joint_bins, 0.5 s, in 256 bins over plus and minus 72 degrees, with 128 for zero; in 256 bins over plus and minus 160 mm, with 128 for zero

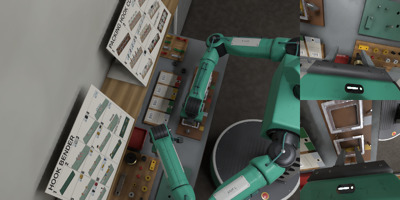R joints 65 9 -85 100 66 -95 -2, 462 77 33, 0 0 -100, -100 -2 0, 31. L joints 84 54 -91 107 -95 85 -127, 561 282 118, 0 0 -100, -1 100 0, 74. Torso joints 598. Base. Camera 387 742 1755, 17 -38 -91, -95 -31 -4

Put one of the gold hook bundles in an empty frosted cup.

129 128 129 129 129 127 129 71 128 128 128 128 128 128 128 171 128 128 128 128
